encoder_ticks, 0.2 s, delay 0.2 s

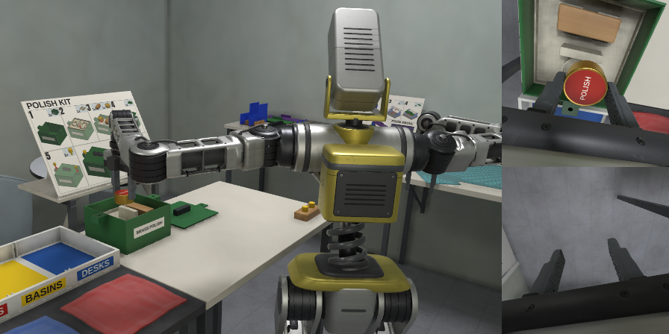R joints 123 84 -113 141 -81 93 -98, 271 -287 163, 0 0 -100, 42 91 0, 60. L joints 97 120 -88 100 -92 99 -57, 179 608 149, 0 0 -100, -59 -81 0, 54. Torso joints 427. Base. Camera -1132 303 610, 96 -4 -27, -3 -100 4
3443,3004,762,3651,1131,3108,928,60,3153,3413,1046,3182,1002,3171,1403,54,427,0,0,2048

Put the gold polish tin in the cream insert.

3443,3004,762,3650,1131,3109,928,60,3143,3428,1004,3143,992,3118,1352,40,427,0,0,2048
